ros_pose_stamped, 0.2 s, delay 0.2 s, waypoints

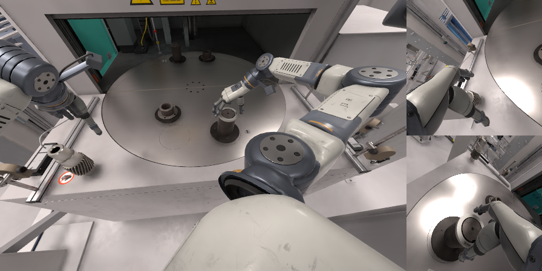R 284 -468 137, 1 1 -100, 71 71 1, 96, tips 15 -12 123, 23 104 125, 6 106 125, -10 39 65, -21 39 59. L 529 -52 256, 0 0 -100, -100 0 0, 96, tips 15 12 123, 21 -106 124, 4 -106 125, -13 -107 122, -28 -104 102. Camera 88 -57 553, 39 -46 -80, -77 -64 0
right_pose: {position: {x: 0.2844, y: -0.4677, z: 0.1368}, orientation: {x: 0.382, y: 0.924, z: 0.005, w: 0.005}}
right_gripper: {position: 0.0960}
right_thumb: {thumb_x: 0.0148, thumb_y: -0.0122, thumb_z: 0.1227}
right_index: {index_x: 0.0234, index_y: 0.1040, index_z: 0.1249}
right_middle: {middle_x: 0.0064, middle_y: 0.1064, middle_z: 0.1255}
right_ring: {ring_x: -0.0101, ring_y: 0.0394, ring_z: 0.0649}
right_little: {little_x: -0.0215, little_y: 0.0387, little_z: 0.0588}
left_pose: {position: {x: 0.5288, y: -0.0518, z: 0.2558}, orientation: {x: 0.708, y: -0.706, z: 0.000, w: 0.000}}
left_gripper: {position: 0.0960}
left_thumb: {thumb_x: 0.0150, thumb_y: 0.0120, thumb_z: 0.1231}
left_index: {index_x: 0.0211, index_y: -0.1056, index_z: 0.1242}
left_middle: {middle_x: 0.0040, middle_y: -0.1062, middle_z: 0.1253}
left_ring: {ring_x: -0.0126, ring_y: -0.1069, ring_z: 0.1215}
left_little: {little_x: -0.0282, little_y: -0.1043, little_z: 0.1022}

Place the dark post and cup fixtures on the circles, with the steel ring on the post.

right_pose: {position: {x: 0.2845, y: -0.4676, z: 0.1388}, orientation: {x: 0.381, y: 0.924, z: 0.005, w: 0.005}}
right_gripper: {position: 0.0956}
right_thumb: {thumb_x: 0.0148, thumb_y: -0.0123, thumb_z: 0.1227}
right_index: {index_x: 0.0235, index_y: 0.1045, index_z: 0.1253}
right_middle: {middle_x: 0.0064, middle_y: 0.1062, middle_z: 0.1255}
right_ring: {ring_x: -0.0101, ring_y: 0.0403, ring_z: 0.0662}
right_little: {little_x: -0.0212, little_y: 0.0381, little_z: 0.0581}
left_pose: {position: {x: 0.5288, y: -0.0518, z: 0.2559}, orientation: {x: 0.708, y: -0.706, z: 0.000, w: 0.000}}
